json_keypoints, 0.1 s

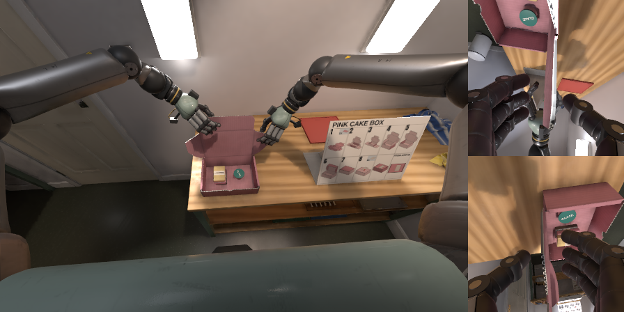R 577 -159 1013, -9 50 -86, -100 0 10, 38, tips 0 -28 145, 23 27 147, 0 27 147, -23 26 147. L 585 44 1094, -8 -71 -70, 99 -1 -10, 39, tips 0 30 145, 23 -28 147, 0 -28 146, -23 -28 146. Base. Head -4 54. Camera 130 -5 1502, 58 -4 -81, -7 -100 0
{"right": {"points": [587.0, -219.0, 1116.6, 605.6, -158.8, 1010.5, 548.0, -158.8, 1016.1], "thumb": [0.0, -28.1, 144.5], "index": [23.0, 26.6, 146.5], "middle": [0.0, 27.4, 146.6], "ring": [-23.0, 26.3, 146.6]}, "left": {"points": [593.6, 129.1, 1178.3, 614.1, 44.0, 1091.0, 555.0, 44.4, 1097.0], "thumb": [0.0, 29.6, 144.7], "index": [23.0, -27.7, 146.7], "middle": [0.0, -27.6, 146.2], "ring": [-23.0, -27.8, 146.5]}, "base": [0.0, 0.0, 0.000], "head": [-0.068, 0.941]}

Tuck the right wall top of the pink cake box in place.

{"right": {"points": [587.2, -219.2, 1116.7, 606.4, -159.1, 1010.5, 547.6, -159.1, 1016.3], "thumb": [0.0, -29.5, 144.8], "index": [23.0, 27.8, 146.5], "middle": [0.0, 27.8, 146.6], "ring": [-23.0, 27.7, 146.6]}, "left": {"points": [593.2, 129.4, 1178.8, 613.8, 44.3, 1091.5, 554.5, 44.7, 1097.5], "thumb": [0.0, 29.7, 144.6], "index": [23.0, -27.8, 146.6], "middle": [0.0, -27.7, 146.2], "ring": [-23.0, -27.9, 146.4]}, "base": [0.2, 0.0, 0.000]}
